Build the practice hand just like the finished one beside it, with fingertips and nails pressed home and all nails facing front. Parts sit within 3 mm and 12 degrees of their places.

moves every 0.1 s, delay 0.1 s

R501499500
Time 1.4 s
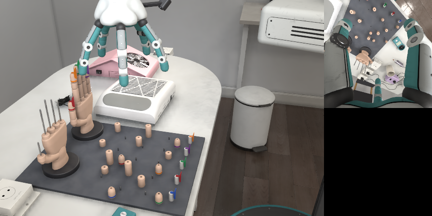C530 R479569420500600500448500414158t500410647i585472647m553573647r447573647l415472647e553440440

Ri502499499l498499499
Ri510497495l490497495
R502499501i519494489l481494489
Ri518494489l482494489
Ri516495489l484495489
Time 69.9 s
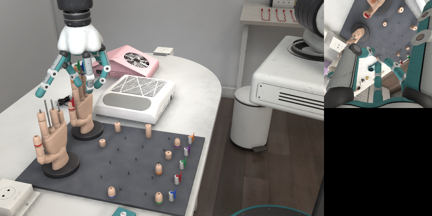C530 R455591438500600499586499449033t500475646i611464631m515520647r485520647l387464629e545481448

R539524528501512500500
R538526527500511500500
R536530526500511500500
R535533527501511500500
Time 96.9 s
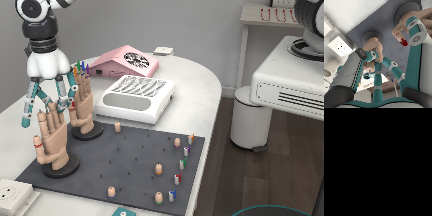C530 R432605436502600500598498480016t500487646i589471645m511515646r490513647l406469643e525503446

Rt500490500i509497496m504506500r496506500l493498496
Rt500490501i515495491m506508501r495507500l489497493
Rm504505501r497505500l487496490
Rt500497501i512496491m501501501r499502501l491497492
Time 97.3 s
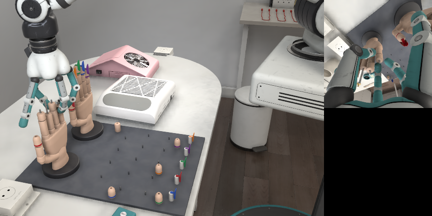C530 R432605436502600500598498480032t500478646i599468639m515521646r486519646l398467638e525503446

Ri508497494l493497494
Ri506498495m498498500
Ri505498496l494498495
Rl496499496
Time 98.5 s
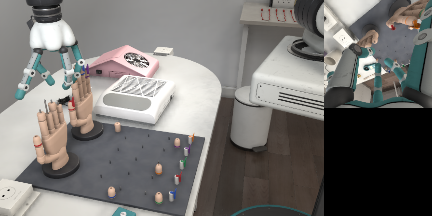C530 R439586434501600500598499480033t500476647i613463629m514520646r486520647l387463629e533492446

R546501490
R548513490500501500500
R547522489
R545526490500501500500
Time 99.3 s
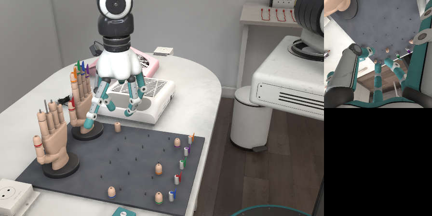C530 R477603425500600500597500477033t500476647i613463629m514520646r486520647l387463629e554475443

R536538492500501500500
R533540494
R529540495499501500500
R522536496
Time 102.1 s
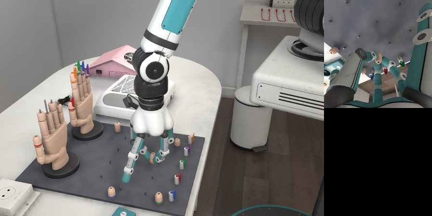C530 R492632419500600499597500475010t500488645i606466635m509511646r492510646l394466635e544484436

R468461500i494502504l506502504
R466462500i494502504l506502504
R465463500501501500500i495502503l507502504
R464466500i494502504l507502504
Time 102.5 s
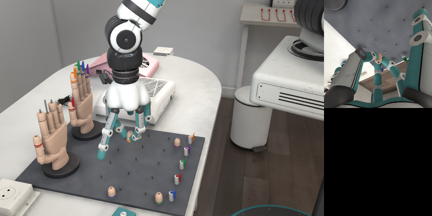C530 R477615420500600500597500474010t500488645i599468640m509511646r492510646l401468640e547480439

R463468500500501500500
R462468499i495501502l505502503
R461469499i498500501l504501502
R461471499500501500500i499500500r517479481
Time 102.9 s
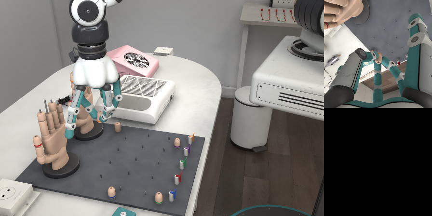C530 R460601419501600500596499473010t500488645i593470644m509511646r492510646l408470644e544482440

R460471499i497501501
R458472500
R459475500
R462481499500501501500
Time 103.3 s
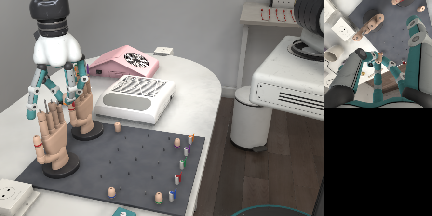C530 R441589419501600500596499472010t500488645i590471645m509511646r492510646l410471645e536490440

R469490498
R477500498
R486507499
R494509500
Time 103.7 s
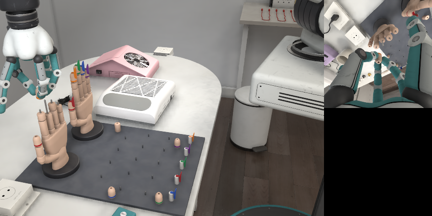C530 R428586419501600500596499472010t500488645i589471645m509511646r492510646l410471645e527502439

R500507501
hold
Rt500526481m483480481l501501500
R501499500
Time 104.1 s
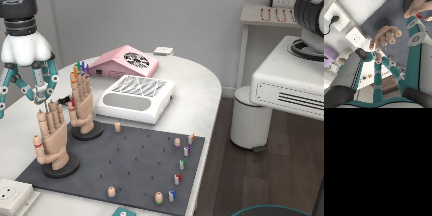C530 R427589419500600500596500472010t500488645i589471645m509511646r492510646l410471645e526504438

hold
R502501500
R502504500
R502506500
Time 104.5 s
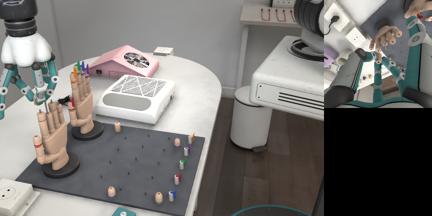C530 R427590419500600500596500472010t500488645i589471645m508511646r492510646l411472645e525504438

R502507500
R501507501
R501507501
R501505501
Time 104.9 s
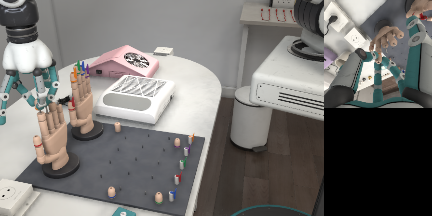C530 R427593419500600500596500472010t500488645i589471645m508511646r492510646l411472645e525505438

hold
hold
R501504501498500499500
R501506502497500498500
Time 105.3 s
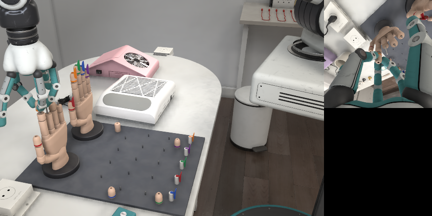C530 R427594419500600500596500472010t500488645i589471645m508511645r492510646l411472645e525506438

R501508502498500498500
R501509501
R501508501
R501507501
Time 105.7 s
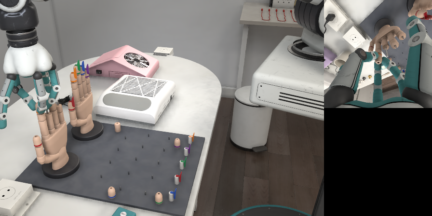C530 R427596419502600497596497472010t500488645i589471645m508511645r492510646l411472645e523508439

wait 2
Rt500525482m483480482r518479480
Rt500520487m486484487r514484486
R502505501t500507496m495494496r505494496
R502504501t500499500m500500501r500500501
Rm501500500r499500500
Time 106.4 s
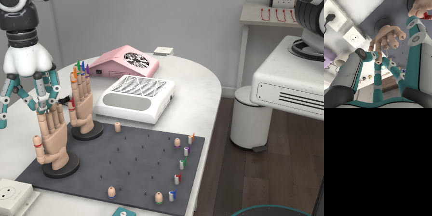C530 R427596419502600497596497472011t500488645i589471645m509512646r491511646l411472645e523508439

Rt500499500m500500499
Rm500500499r500500499
Rt500497499i502500499m501502499r499502499l498499499
Rt500492500i509497495m504506500r496507499l491497495
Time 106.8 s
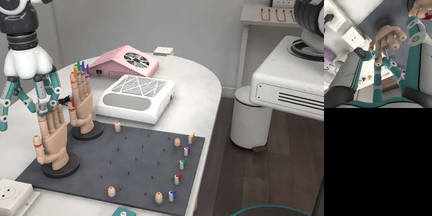C530 R427597419503600497596497472015t500486646i589471645m510513646r490512646l411471645e523508439

Rt500489501i513496492m505508501r495509500l487496493
Rt500493501i513496492m504506501r496506500l487496492
Rt500497501i511496492m501502501r498503501l486495490
Ri509497494l489496491
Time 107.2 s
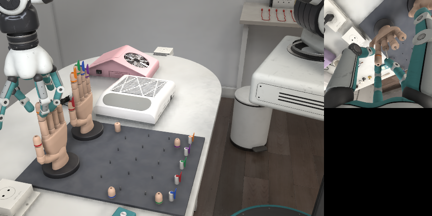C530 R427597419503600497596497472033t500476646i602467637m514520646r485519646l398467638e523508439

Ri507498495l493497494
Ri505498496l496498496
Ri503499497l497499498
R501494500
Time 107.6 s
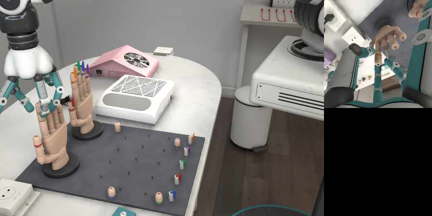C530 R427597419503600497596497472033t500476647i611464631m514519647r485520647l389464630e523508439

R501486500
R503477499500501500500i502499498
R507470498500503500500i503499497
R514474494500506500500
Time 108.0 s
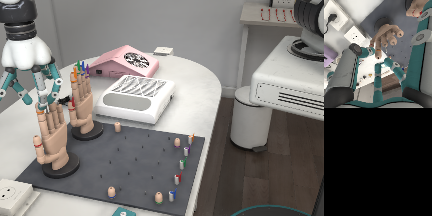C530 R428590419503600497595497470033t500476647i611464631m514519647r485520647l387463629e524506439

R523487490501510500500i501500499
R531502486502513501500i501500499
R535514484502515501500
R536523485501517501500
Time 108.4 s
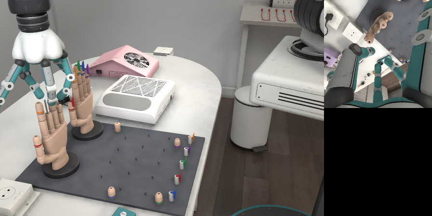C530 R438587413501600498589498455033t500476647i611464631m514519646r485520647l387463629e532496438

R533529486501518501500
R531532487501518500500
R530533487500517500500
R529535488500517500500
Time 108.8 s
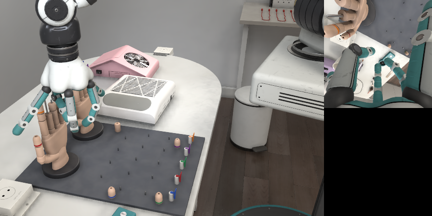C530 R452601407500600500574500433033t500476647i611464631m514519646r485520647l387463629e538490434

R528537489500517500500
R526538489500517500500
R523539489500517500500
R519537491500515500500
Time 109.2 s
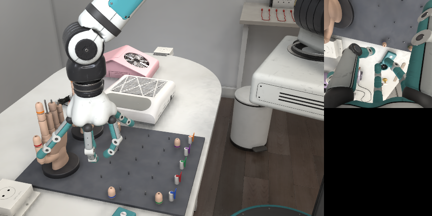C530 R463618402500600500554500416033t500476647i611464631m514519646r485520647l387463629e538491430

R514533495499511500500
R509525498499507500500
R505517500
R502509500
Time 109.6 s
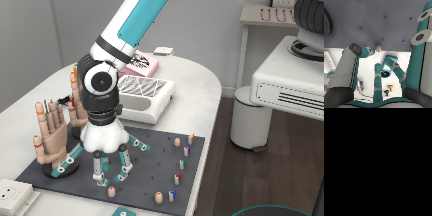C530 R468631399500600500541500409033t500476647i611464631m514519646r485520647l387463629e535496427

R502503500
hold
hold
hold
R500506500
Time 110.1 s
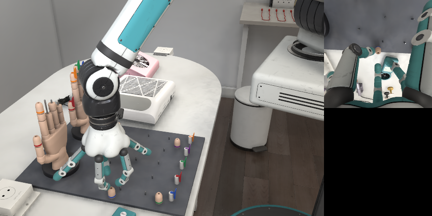C530 R468633399500600500541499409033t500476647i611464631m514519646r485520647l387463629e534497426

R500513499
R501518499
R501519499t500502500m499499500r501499500
R502516499t500505500m497496500r503496500
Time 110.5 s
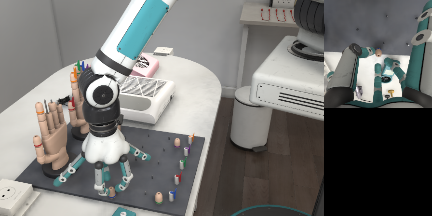C530 R468638399500600500541499409033t500476647i611464631m514519646r485520647l387463629e532500425

R502510500
R502504500t500505500m497496500r503496500
Rt500505500m497496500r503496500
Rt500505500m497496500r503496500
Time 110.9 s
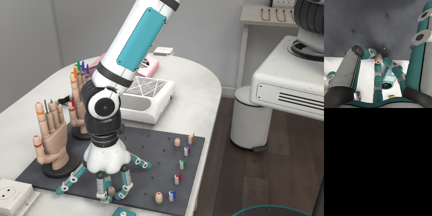C530 R468644399500600500541499409023t500481647i611464631m511516647r488516647l387463629e530504424

Rt500505500m497496500r503496500
R501499501t500505500m497495500r504496500
R501496501t500500499m500499500r504496500
R501489501t500505497m497495497r503497498
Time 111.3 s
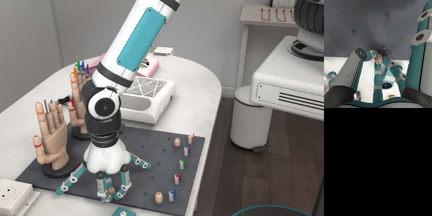C530 R468643398500600500541499409015t500485647i611464631m509513648r491513647l387463629e530504424

R499479501500498500500t500517490i499500500m490487490r508488491l503501502
R495468504500493500500t500527482i497501503m484480483r513481484l505502505
R490461508500489501500t500530477i494502505m482477479r515478480l506502505
R486457511500486500500t500529478i494502504l506502505
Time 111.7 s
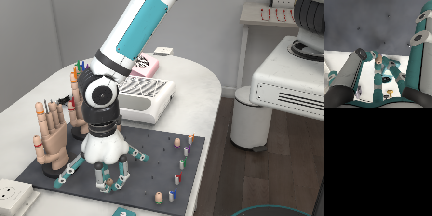C530 R467635399500600500545499411011t500487646i608465633m509512647r492511646l390464631e533499426

R484455514500484500500i495502504l508503506
R481456517500483500500t500528479i494502504r515479482l504501503
R480458520500483500500i494502504l501500501
R478459520500484500500
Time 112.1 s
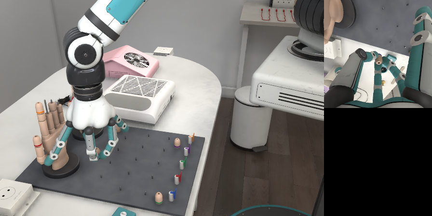C530 R459616405500600499565500424010t500488646i602467638m509511647r492510646l401468641e537492432

R476460521501484500500i495502503l499500499
R475462522501483500500i495502503r516479482
R474465523500484500500
R472468524500484500500i497501502l503501502
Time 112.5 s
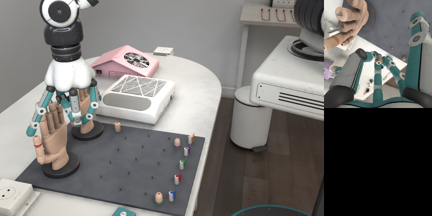C530 R449599415500600500582500443010t500488646i595469642m509511647r492510646l401468640e537490437

R472471524500484500500
R474477523500486500500
R478486521500490500500
R484497516500493501500
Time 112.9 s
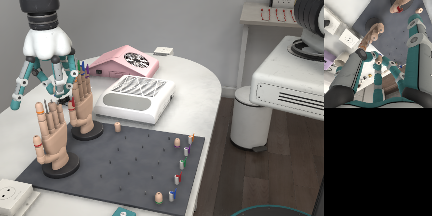C530 R436587425501600499593499463010t500488646i593470644m509511647r492511646l403469642e532494442

R490506511
R496509505
R500508502
R502504500
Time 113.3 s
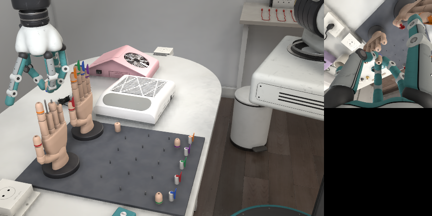C530 R431588430500600499595499469010t500488646i592470644m509511647r492511646l404469642e529499444

hold
R502499500500499500500
Rt501527479i501500499m481478479
hold
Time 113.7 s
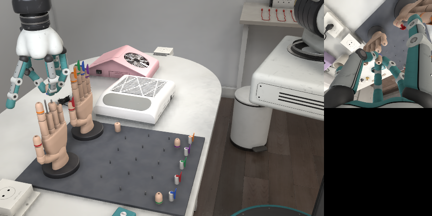C530 R431590430500600500595500470010t500488646i592470644m509511647r492511646l404469642e528499444

R501500501
R501503501t501527480i498500501r516479482
R501506501
R502507501
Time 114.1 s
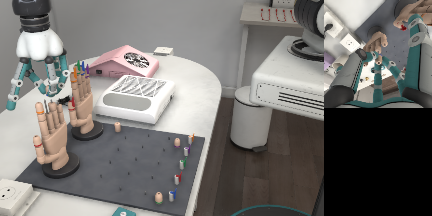C530 R431591430500600500595500470010t500488646i592470644m509511647r492511646l404469642e528499444

R502507501
R502506500
R501504500
hold
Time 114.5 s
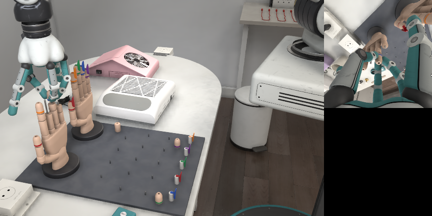C530 R431594430500600500595500470010t500488646i591470645m509511646r492511646l404469642e527500444

hold
R501504500502500498500
R501507500503500497500
R501508500
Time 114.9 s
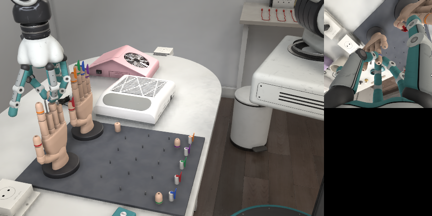C530 R431595430502600501595499470010t500488646i591470645m509511646r492511646l404469642e527501443

R502509501
R502508501
R502507500
hold
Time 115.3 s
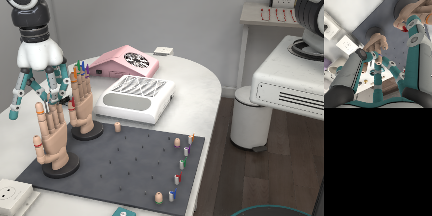C530 R431596430503600502595498470010t500488646i591470645m508511646r492511646l404469642e526503443

Rt501527480m480478479r517480481
Rt501527480
Rt501521486m484483486r513484487
R502506501t500507496m494494496r505494497
R502505501t500499500m501500500r500500501
hold
Rt500499500m500500499r500500499
Rm500500499r500501499
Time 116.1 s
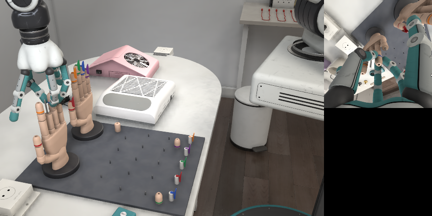C530 R431598430503600502595498470014t500486646i591470645m510513647r491512647l404469642e525503443

R502499500500500500500t500498500m501502500r499502499
Rt500493500i507498496m503506500r496506500l495498496
Rt500489500i513496492m505508500r495508500l491497493
Rt500492500i513496492m503506500r496506500l490497493
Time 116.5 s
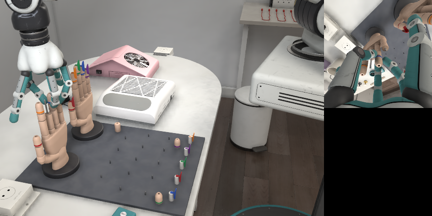C530 R431598430503600502595497470022t500481646i594469643m512516646r489515646l402468641e525504443

Ri512496491m502503500l489496491
Ri510497492l492497493
Ri508497493
Rl497499498
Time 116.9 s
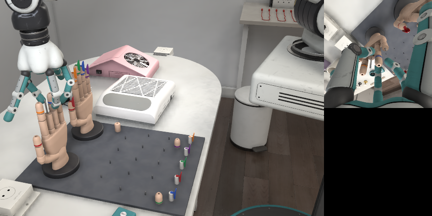C530 R431598430503600502595498470033t500475646i609465633m514520646r486520646l392465633e525504443

hold
Rl496499496
Ri501500499
R501494501
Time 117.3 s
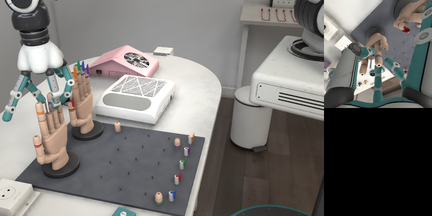C530 R431598430503600502595498470033t500475646i612463630m514520646r486520646l389464631e525504443

R501486500
R504478500
R508471502500501500500
R517471505500503500500
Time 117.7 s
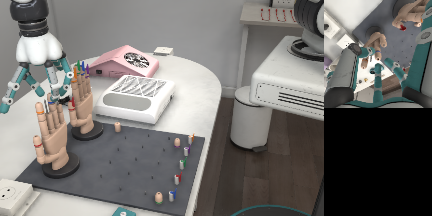C530 R431591430503600502595498470033t500475646i613463629m514520646r486520646l388463629e527501443

R531480508499505501500
R543491510499506501500
R549500512499508501500
R550508512499508501500
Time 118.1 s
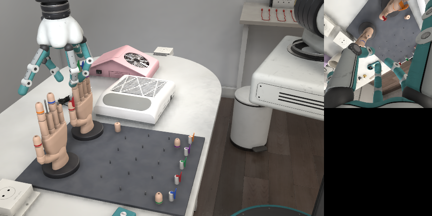C530 R446585434502600501593499462033t500475646i613463629m514520646r486520646l388463629e538488445

R551514512499508501500
R550517512500509500500
R547519512500509500500
R546521511500508500500
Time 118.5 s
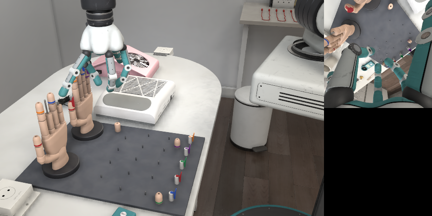C530 R467591438500600500587500450033t500475646i613463629m514520646r486520646l388463629e552476448

R546524512500508500500
R546527512500508500500
R544528512500508499500
R542529511500508499500
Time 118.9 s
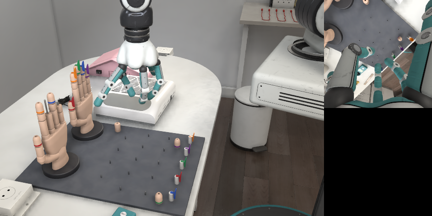C530 R487603443500600500580500440033t500475646i613463629m514520646r486520646l388463629e561471450

R540531511500509500500
R538534510500509500500
R534536508500508500500
R527536506500506500500
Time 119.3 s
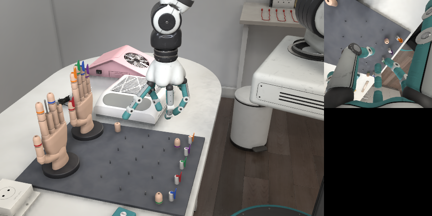C530 R504618447500600499571499430033t500475646i613463629m514520646r486520646l388463629e562470451

R518533504500504500500
R510527503
R505518502
R502510501
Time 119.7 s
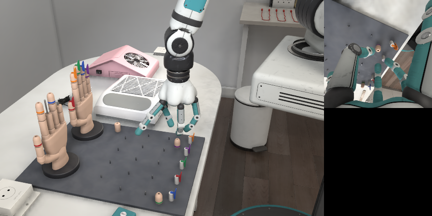C530 R510631449500600499567499426033t500475646i613463629m514520646r486520646l388463629e553475451

hold
hold
hold
hold
R501505500
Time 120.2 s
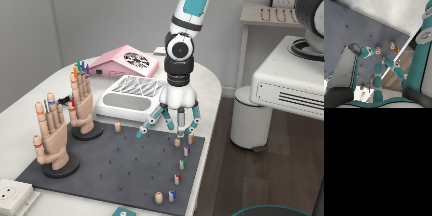C530 R510633449500600499567499426033t500475646i613463629m514520646r486520646l388463629e551477451

R500511500
R500515500
R500516500t500501500m499499500r500499500
R501514501t500504500m498496500r502497500
